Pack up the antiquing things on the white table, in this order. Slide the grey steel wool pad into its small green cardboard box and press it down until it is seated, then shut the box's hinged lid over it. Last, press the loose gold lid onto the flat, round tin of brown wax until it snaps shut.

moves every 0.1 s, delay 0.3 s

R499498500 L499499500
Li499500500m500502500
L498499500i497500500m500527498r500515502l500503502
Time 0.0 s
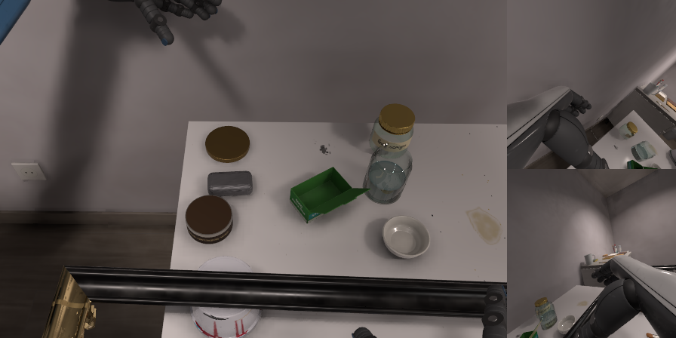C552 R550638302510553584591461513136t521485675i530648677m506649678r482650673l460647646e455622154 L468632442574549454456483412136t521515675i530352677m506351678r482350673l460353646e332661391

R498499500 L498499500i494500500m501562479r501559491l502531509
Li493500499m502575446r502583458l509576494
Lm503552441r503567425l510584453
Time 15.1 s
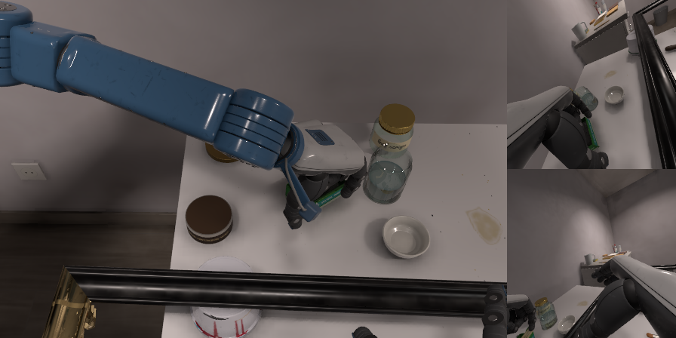C552 R550638302510553584591461513136t521485675i530648677m506649678r482650673l460647646e455623154 L526666363500600500416500445058t521488677i521379678m509438605r486443594l470445585e398610398

L486510517
L489513514
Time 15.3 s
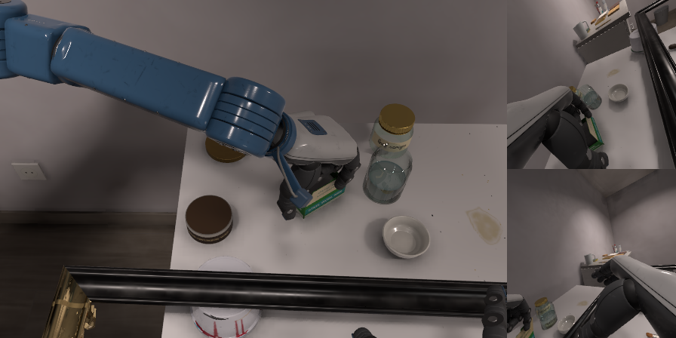C552 R550638302510553584591462513136t521485675i530648677m506649678r482650673l460647646e454623154 L523666367500600500416500445058t521488677i521379678m509438605r486443594l470445585e395610401

L492514511
L494514508e496503502
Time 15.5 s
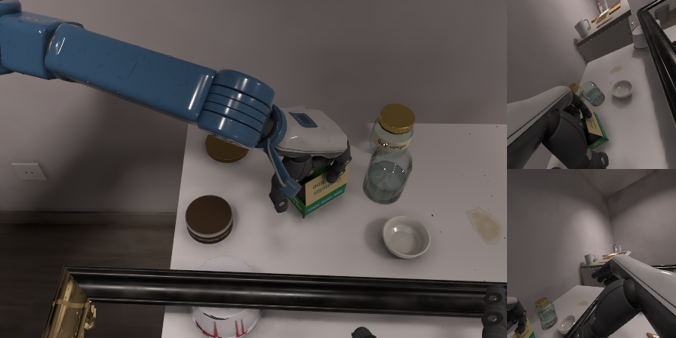C552 R550638302510553584591461513136t521485675i530648677m506649678r482650673l460647646e454622154 L520667371500600500416500445058t521488677i521379678m509438605r486443594l470445585e392611404

L495511505
L497508503
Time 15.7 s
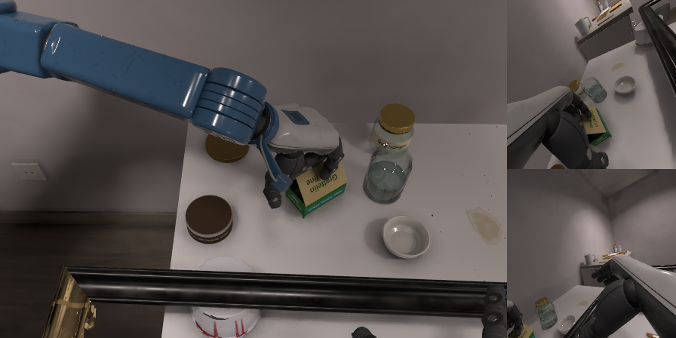C552 R550638302510553584591461513136t521485675i530648677m506649678r482650673l460647646e454622154 L518670374500600500416500445058t521488677i521379678m509438605r486443594l470445585e389613406

L497506502
L498505502
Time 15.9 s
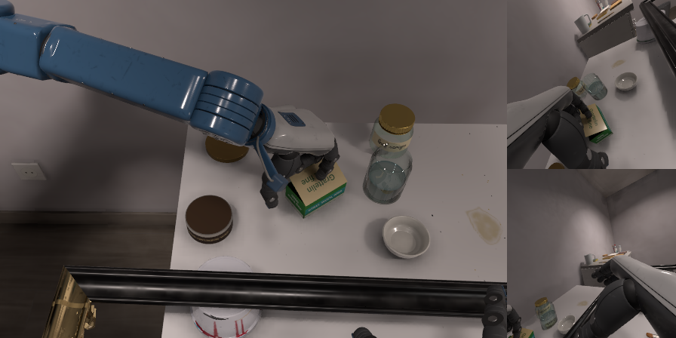C552 R550638302510553584591461513136t521485675i530648677m506649678r482650673l460647646e454622154 L517673376499600500416499445058t521488677i521379678m509438605r486443594l470445585e387614407

L498505501
hold
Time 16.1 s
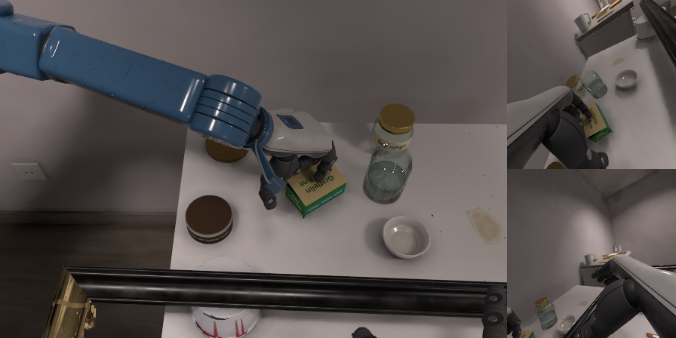C552 R550638302510553584591462513136t521485675i530648677m506649678r482650673l460647646e455623154 L516675377500600500416499445058t521488677i521379678m509438605r486443594l470445585e387614407

hold
hold
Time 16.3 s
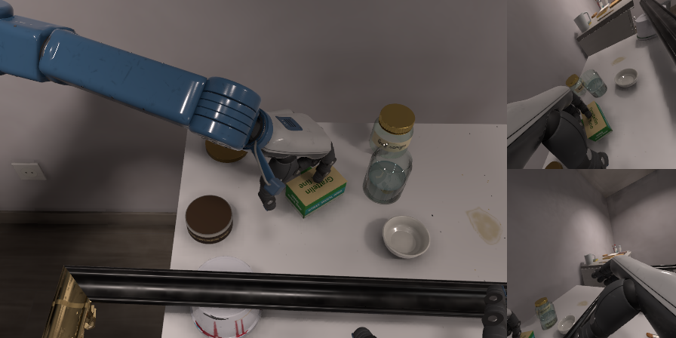C552 R550638302510553584591461513136t521485675i530648677m506649678r482650673l460647646e455622154 L516677377500600500416499445058t521488677i521379678m509438605r486443594l470445585e386615407

L491486510t500501500i500498501
L482472520500499501500t500505500i500494501
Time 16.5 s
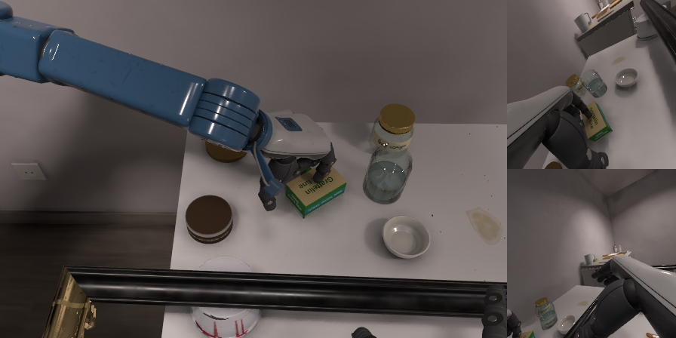C552 R550638302510553584591461513136t521485675i530648677m506649678r482650673l460647646e455622154 L516677377500600500416500445058t521488677i521379678m509438605r486443594l470445585e386615407

L474471531500498500500t500508500i500491500e480488524
L469485535499498500500t500509500i500492500e474492524
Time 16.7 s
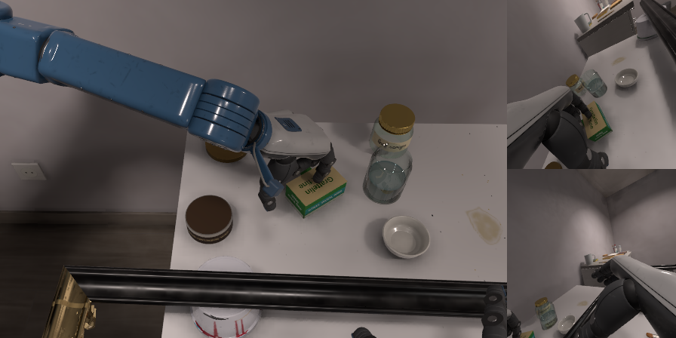C552 R550638302510553584591461513136t521485675i530648677m506649678r482650673l460647646e455623154 L516677377501600500416500445058t521488677i521380678m509438605r486443594l470445585e386615407

R498498500 L466498540499497501500
L465505541499497501500i500498500
